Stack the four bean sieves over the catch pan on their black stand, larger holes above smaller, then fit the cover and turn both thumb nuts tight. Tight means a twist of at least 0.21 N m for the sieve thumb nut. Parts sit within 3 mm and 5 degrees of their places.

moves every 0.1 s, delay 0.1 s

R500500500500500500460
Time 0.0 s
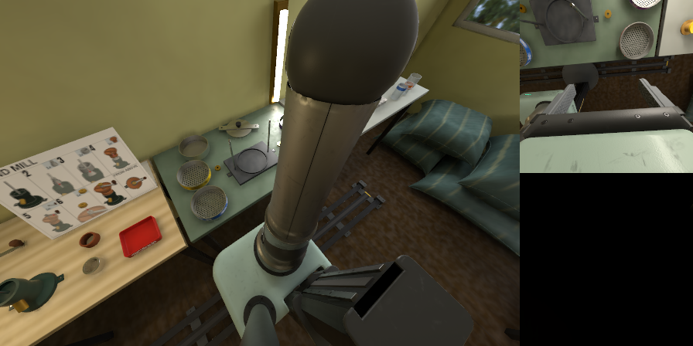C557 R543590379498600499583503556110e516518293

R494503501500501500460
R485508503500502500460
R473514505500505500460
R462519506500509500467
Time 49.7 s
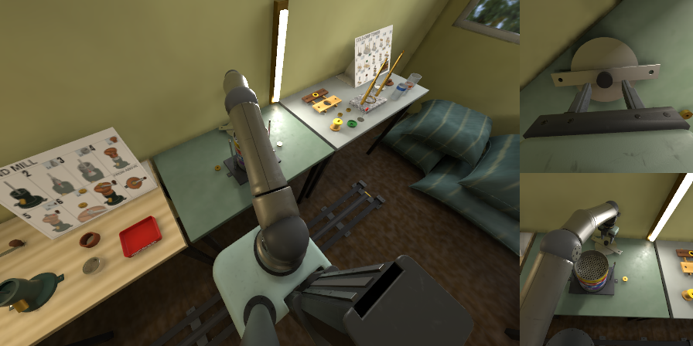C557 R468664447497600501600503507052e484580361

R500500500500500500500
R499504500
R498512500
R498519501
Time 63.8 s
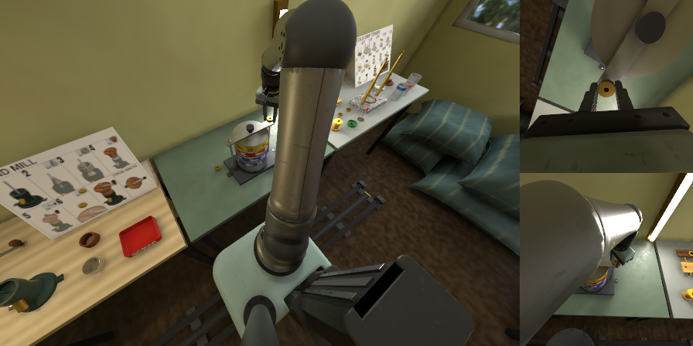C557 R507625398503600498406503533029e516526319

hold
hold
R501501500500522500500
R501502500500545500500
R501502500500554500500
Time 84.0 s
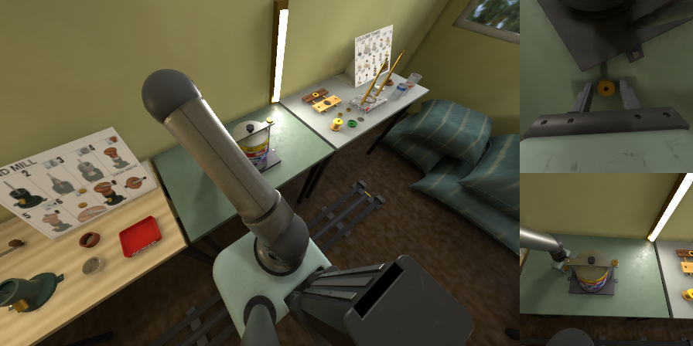C557 R446679374501600503524502403046e458549322

hold
R500500500500500500460
R500500500500500500460
R500500500500500500471
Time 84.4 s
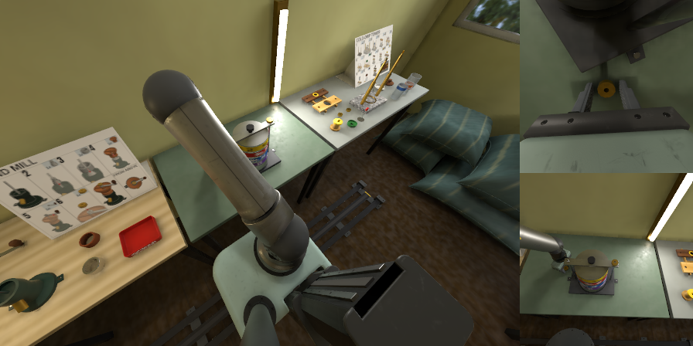C557 R446680374500600503524503403029e457550323

hold
hold
hold
R499491500
R497480500
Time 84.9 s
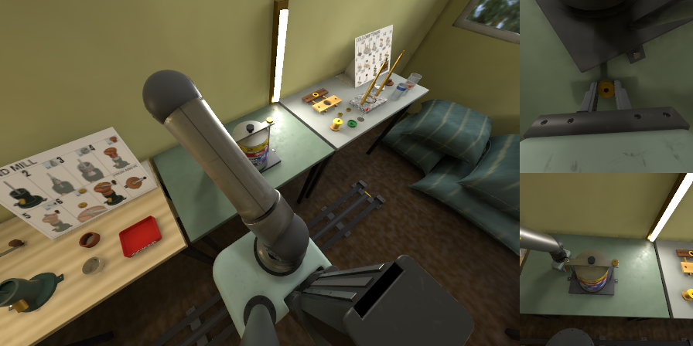C557 R446679374500600503524502403027e458549322

R496466499
R495456498
R497450498
R499450499500499500500
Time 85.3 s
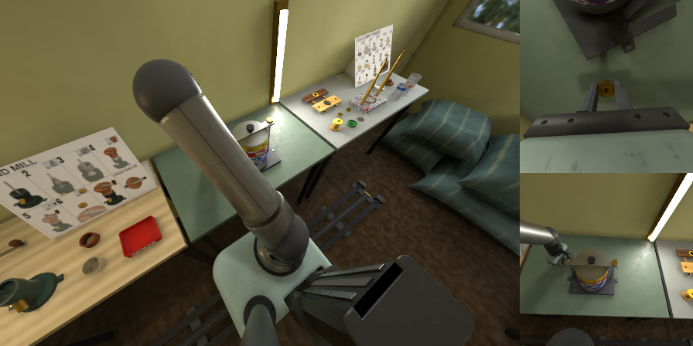C557 R444664373500600503524503403027e461542315

R501455499500497500500
R502464498500493500500
R503475499500480500500
R504482500500465500500
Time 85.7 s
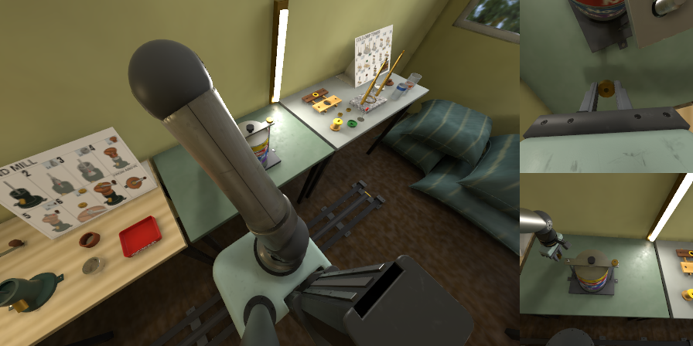C557 R445645373500600503533503406027e469533307

R503486500499458500500
R503487500499456499500
R504487500500455500500
R505487499500455500500
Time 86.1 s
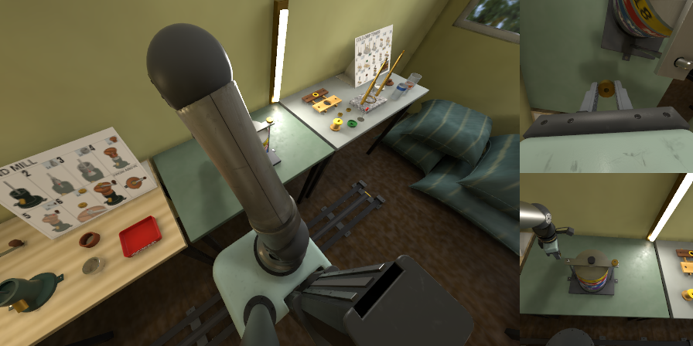C557 R446638374498600502588503452027e478528307

R505488498500455500500
R504488499500455500500
R505488499500455500500
R505488500500455500500
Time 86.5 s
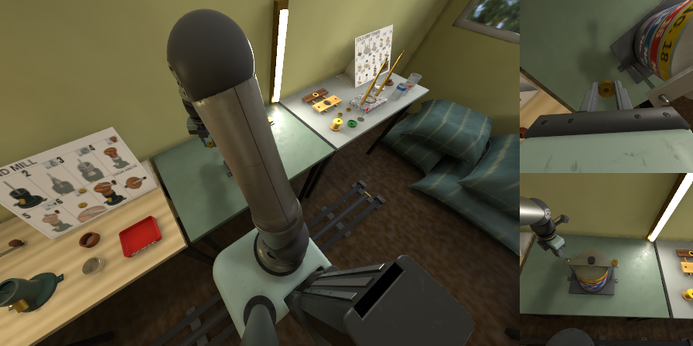C557 R448634374497600501599503510027e483526307

R505488499500455500500
R506488500500455500500
R507489500500455500500
R507489500500456500500
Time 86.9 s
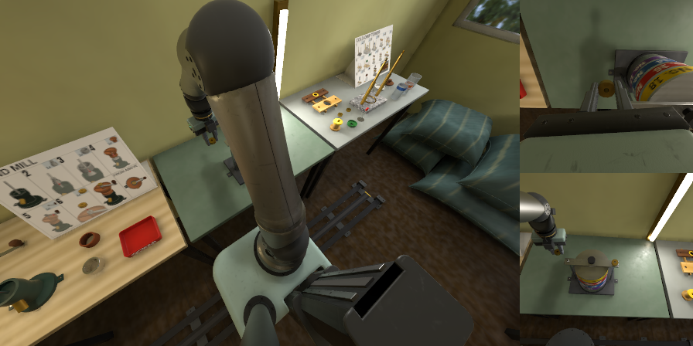C557 R450628373497600498564503577027e490524306

R507488499500455500500
R507488499500455499500
R508489499500455499500
R508490499500455500500
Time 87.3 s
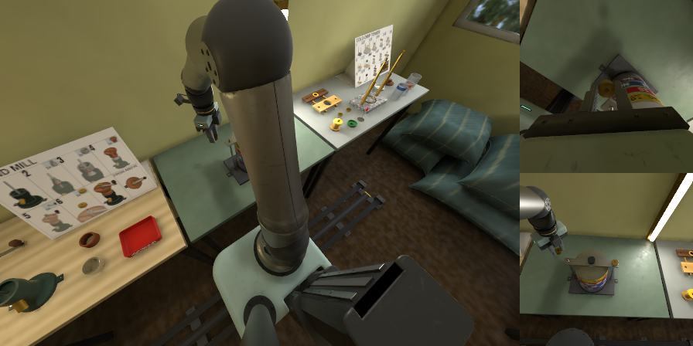C557 R452623373500600497501503600027e495522304

R509490499500455500500
R510490499500455500500
R511491499500455500500
R511492499500455500500
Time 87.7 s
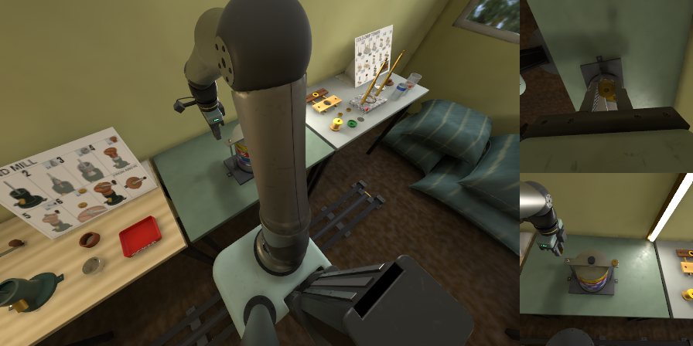C557 R456619371501600498444503583027e498521303

R512494498500455500500
R513498499500455500500
R514502499500456500500
R514505499500459500500
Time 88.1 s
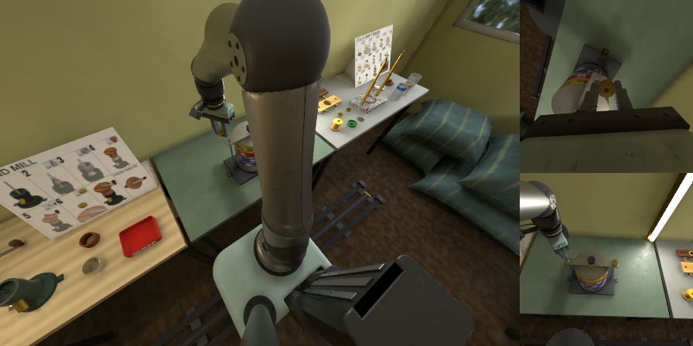C557 R462618370502600499402503521027e503520300

R512507498500473500500
R509508498500488500500
R505506499500496500500
R502503500
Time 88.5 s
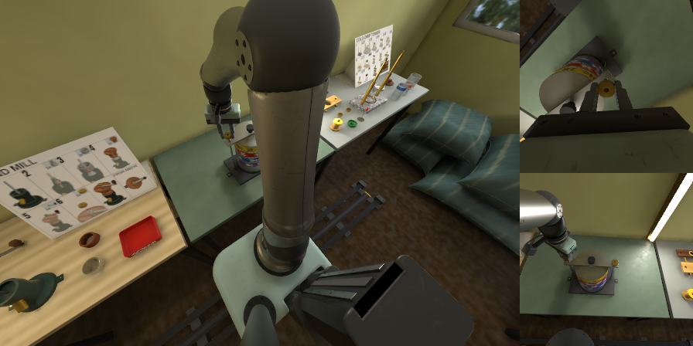C557 R467620369503600500400503495027e504520300

R501501500
hold
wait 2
R500501500
R499502501499500500500
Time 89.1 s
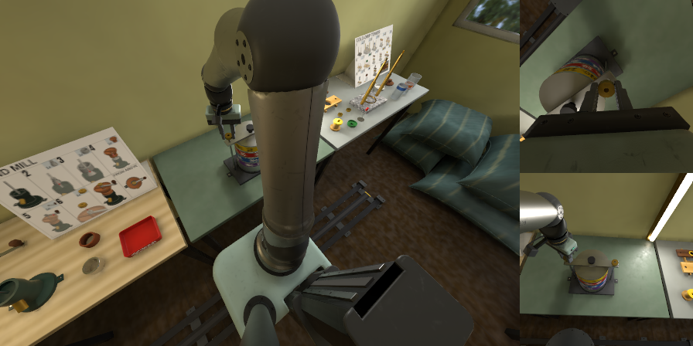C557 R467621369503600500400503495027e504520300

R499503501
R500504500
R500504499
R500504500
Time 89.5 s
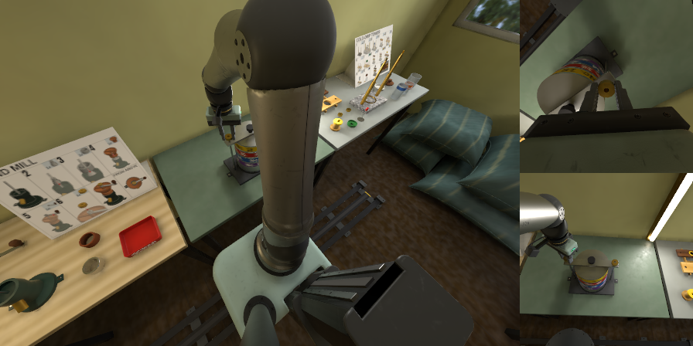C557 R467622369503600499400503495027e503520301

R500504500
R500503500
R500504500
R500504500
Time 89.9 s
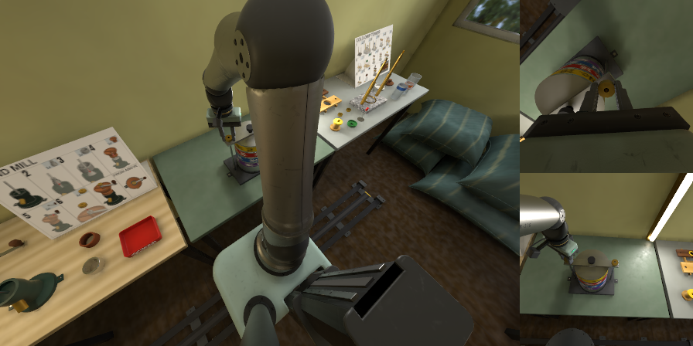C557 R467624369503600499400503495027e503520302

hold
hold
R500500500500522500500
R500500500500545500500
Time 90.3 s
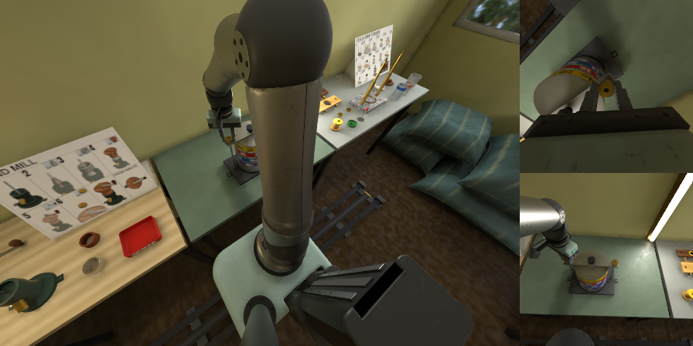C557 R467625369503600499400503499027e503521302

R500500500500553500500
R500501500500554500500
R500501500500554500500
R500501500500554500500
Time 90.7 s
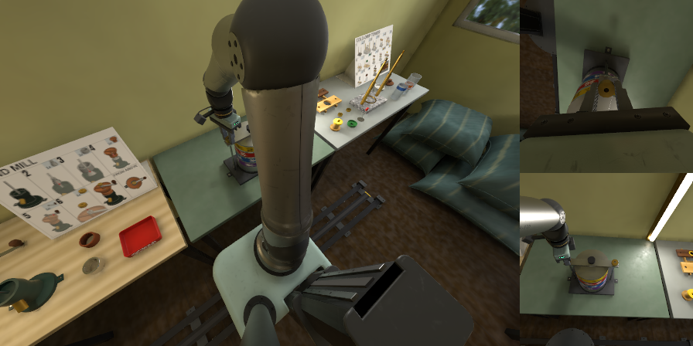C557 R466625370501600497430503571027e502520302

R500501500500554500500
R501501500500554500500
R501501500500554500500
R501501500500554500500
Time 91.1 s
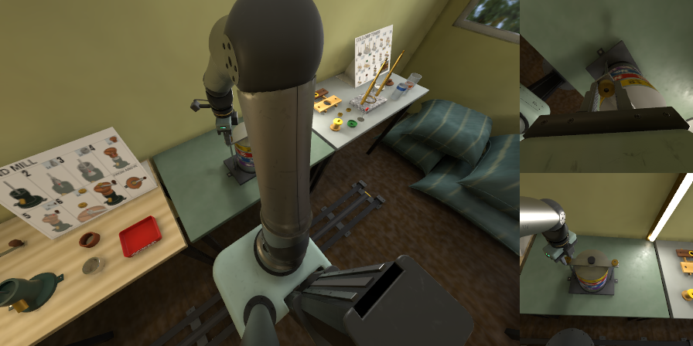C557 R466625371498600498505503600027e501520301

R501501500500554500500
R501501500500554500500
R501501500500554500500
R501501500500554500500
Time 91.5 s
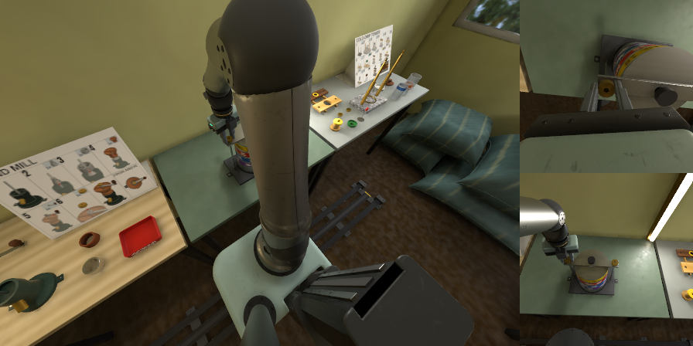C557 R467625372497600500576503565027e499520300

R501501500500553500500
R501501500500553500500
R501501499500554500500
R500501499500554500500
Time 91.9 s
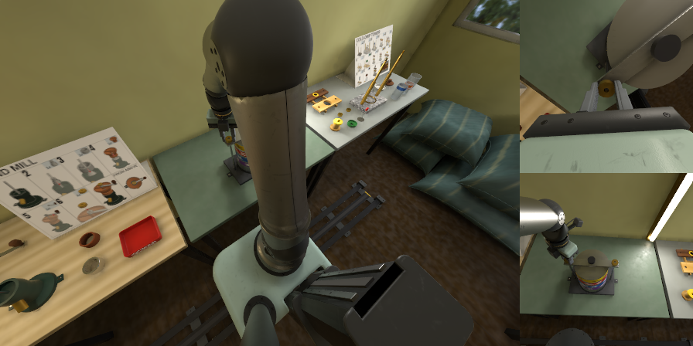C557 R468625372498600502598503478027e497520299

R500501499499554500500
R500501499499554500500
R500501499500554500500
R500501499500554500500
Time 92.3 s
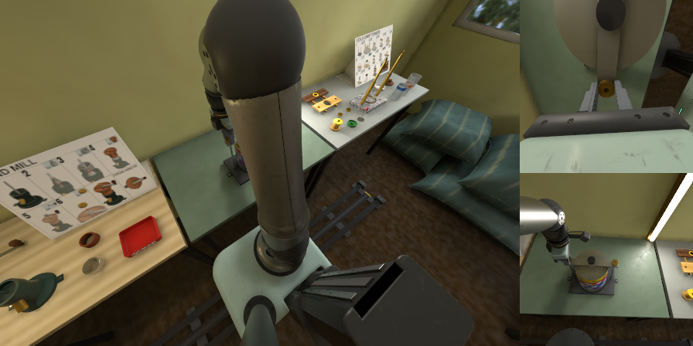C557 R469625371500600503559503420027e496521299

R500501499500554500500
R500501499500553500500
R500501499500553500500
R500501499500554500500
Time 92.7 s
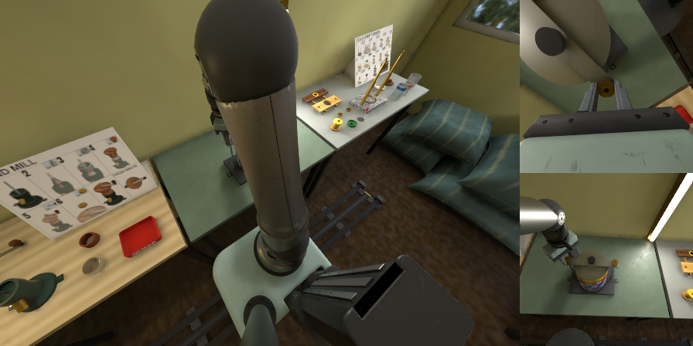C557 R468625370502600502482503402027e494521298

R500501499500554500500
R500501499500551500500
R500501500500538500500
R500501500500524500500e493501498
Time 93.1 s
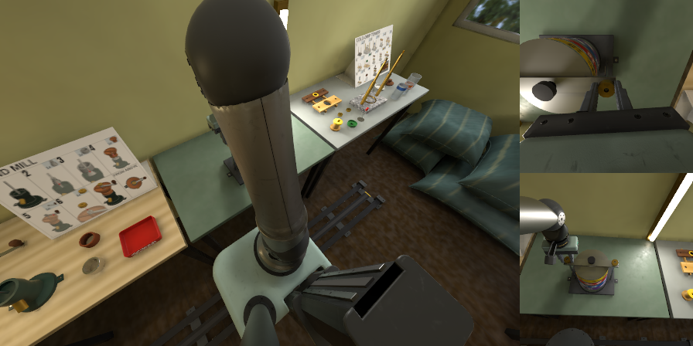C557 R467625369503600500418503442027e492521297

R500501500500518500500
R500502500500517500500e480504493
R500502500500516500500e466508488
R500502500500516499500e461511487
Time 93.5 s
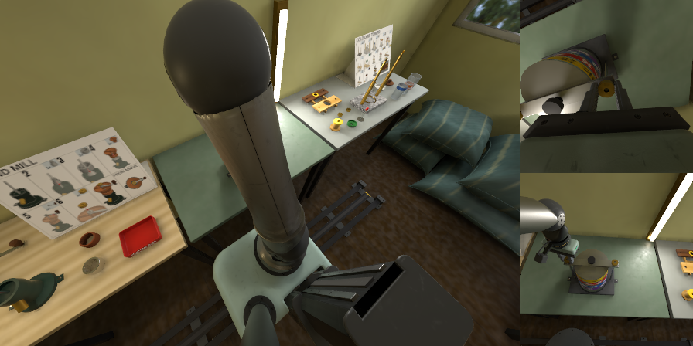C557 R467625369502600500405502468027e488522296

R500501500500512499500e468510490
R500501500500506500500
hold
hold
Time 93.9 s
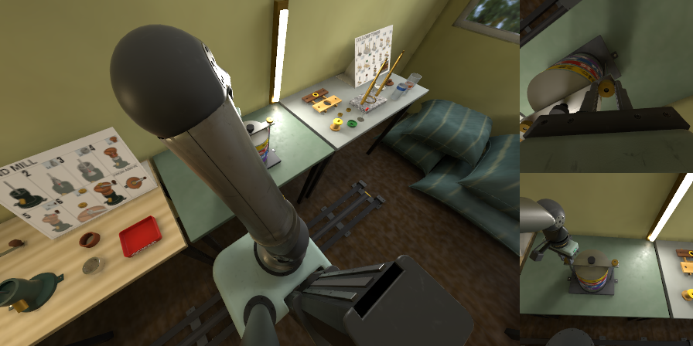C557 R467625369502600499402502482027e476525292

R500501500500496500514e496502499
R500501500500489500513e494502499
R500501501500471500500
R501500501500454500500
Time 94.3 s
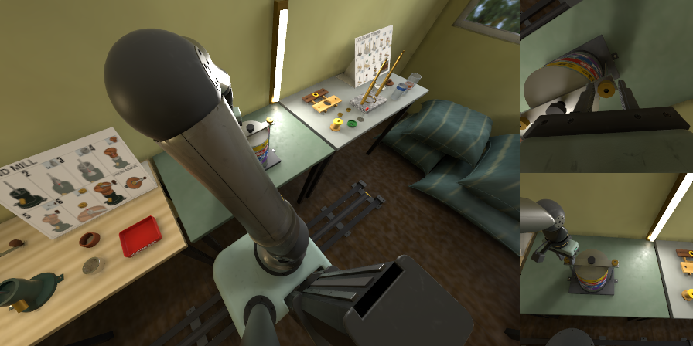C557 R467626369503600500408502462040e476525292

R501500501500447500500
R499499500500445500500
R499499500500445500500
R500500500500445500500
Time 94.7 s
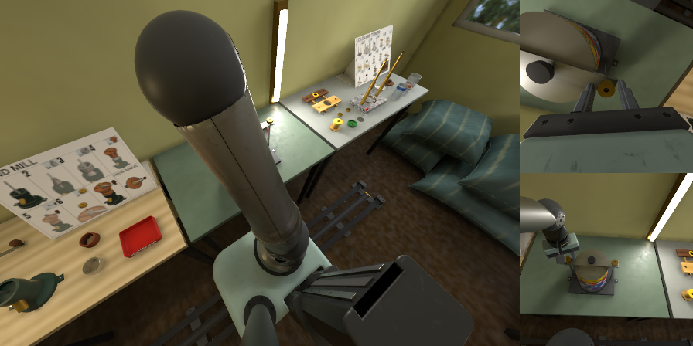C557 R468626369502600501456502410040e481523294

R500500500500446500500
R500500500500446500500
R500500500500445501500
R501500500500445501500
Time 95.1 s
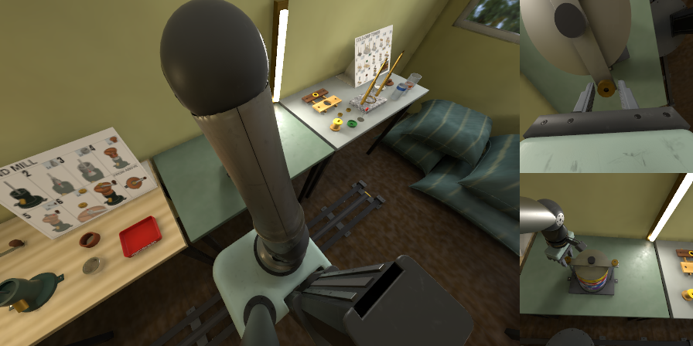C557 R468626370500600503546503411040e488522296

R500500500500445500500
R500500500500445500500
R500500500500445500500
R500500500500446500500
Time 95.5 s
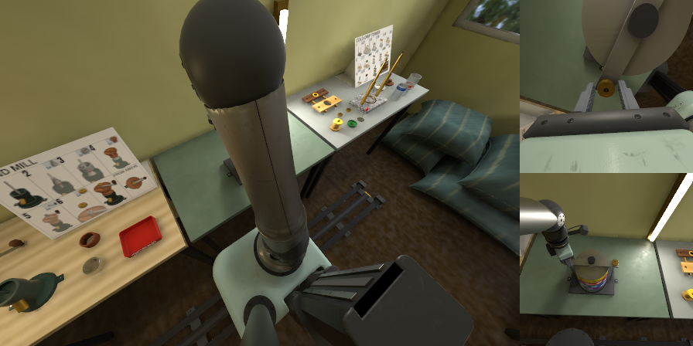C557 R468626371498600502594503466040e491521297

R499500500500446500500
R500500500500445500500
R500500500500445500500
R500500500500445500500
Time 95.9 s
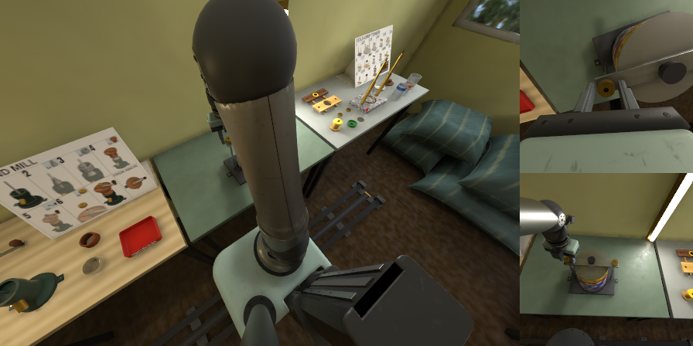C557 R467626372497600500589503546040e494521298

R500500500500445500500
R500499501500445500500
R500500501500445500500
R500500500500446500500
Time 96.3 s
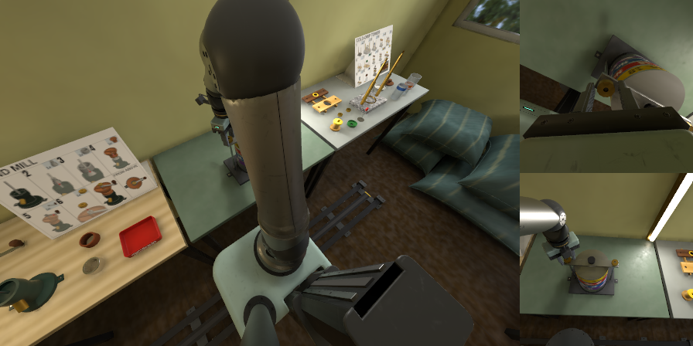C557 R466625372498600497525503597040e496521299

R500500500500446500500
R500500501501445500500
R501500500501445500500e501500500
R500500500500449500460
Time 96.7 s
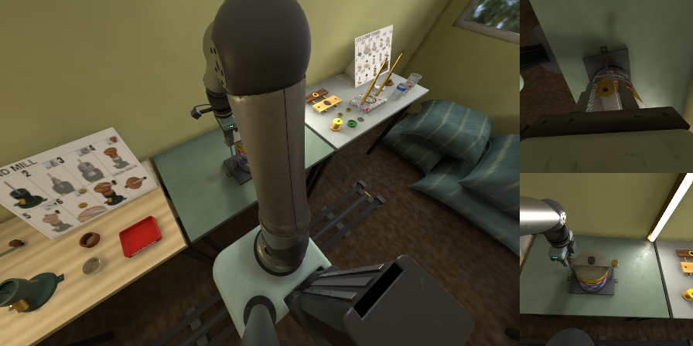C557 R466626371500600497445502584040e497521300

R499500500500471500500
R500500501500499500500
R500501501500526500500
R500501501500546500500
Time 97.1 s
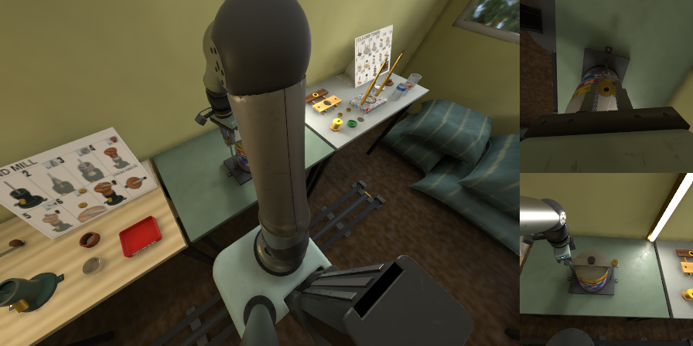C557 R466625370501600497425503566027e497521300

R500501500500555500500
R500501500500556500500
R500501500500556500500
R500501501500556500500
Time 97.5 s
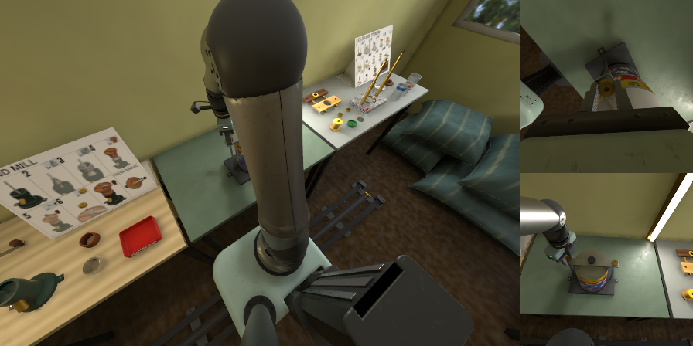C557 R466626371499600497506503600027e496521299

R500501501500555500500
R500501501500555500500
R500501501500555500500
R500501501500555500500
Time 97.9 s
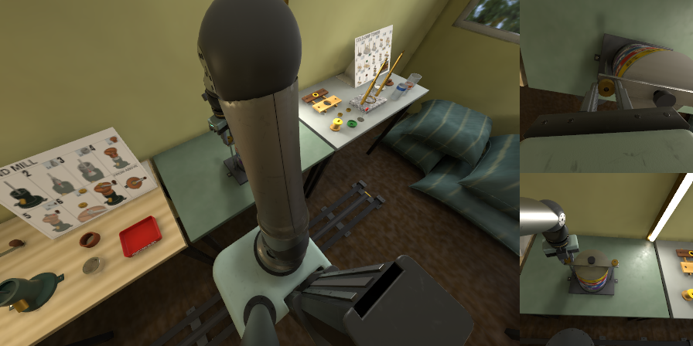C557 R467626372497600499571503570027e495521299

R500501502500555500500
R501501502500555500500e491502497
R501501502500555500500
R501501502500555500500
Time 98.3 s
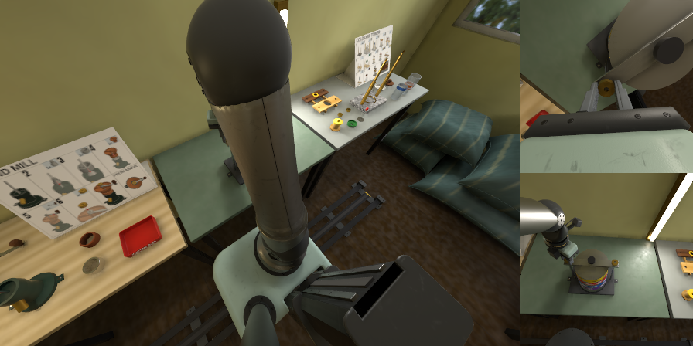C557 R468625372497600502599503484027e492521297

R501501502500555500500
R501501501500555500500
R501501501500555500500
R501501501500555500500
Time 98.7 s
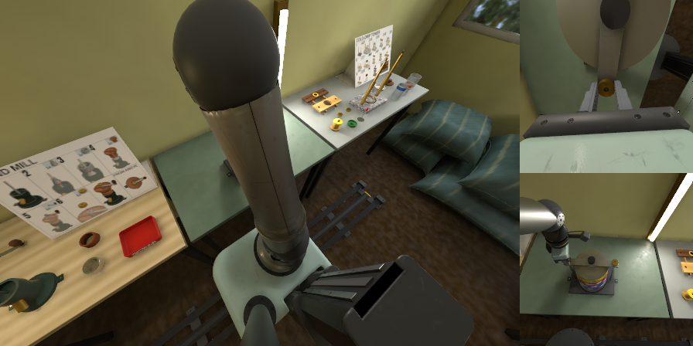C557 R468625371499600503563503422027e490521296

R501501501500555500500
R501501501500555500500e486503497
R501501501500555500500
R501501501500555500500
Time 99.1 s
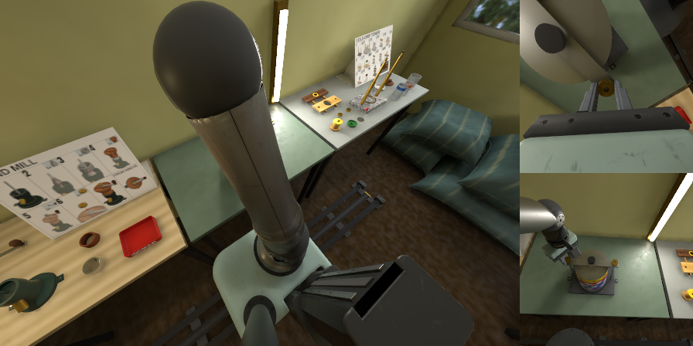C557 R468626370501600503484503401027e485522295

R501501501500555500500
R501501500500555500500
R501501500500555500500e479508494
R501501500499552500500e465514491
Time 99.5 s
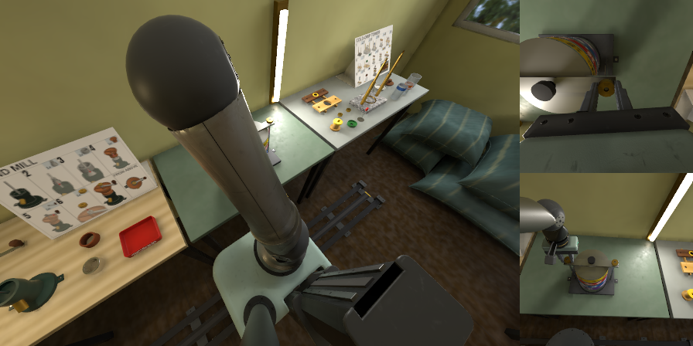C557 R467626369503600501416503446027e479524293

R501501500500532500500
R501500500500511499500
hold
hold
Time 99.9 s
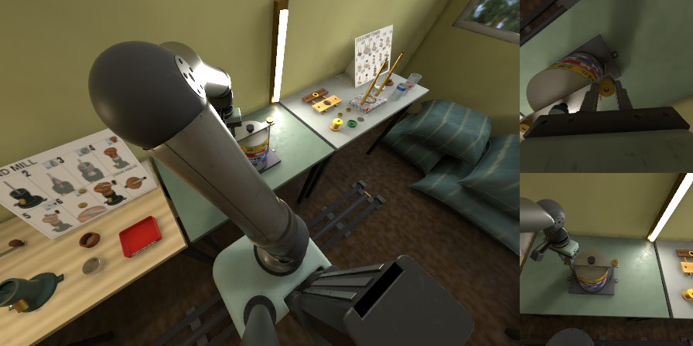C557 R467626369503600499402502482027e470527290

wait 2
R501500500500496500514e495503499
R501500500500489500513e493504498
R501501500500472499500
R500501500500455499500
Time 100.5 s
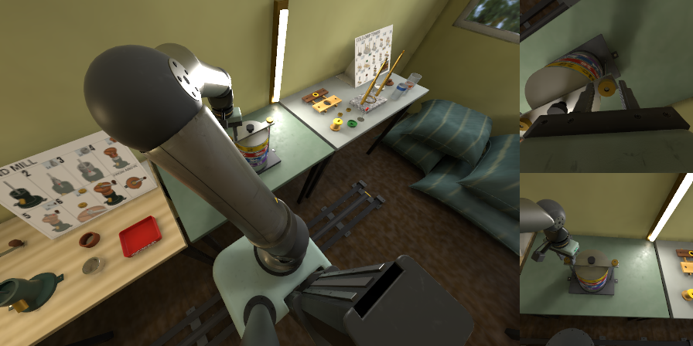C557 R467625370502600500403502475040e469528290

R501500500500447500500
R500499500500445500500
R500499500500445500500
R500500500500445500500
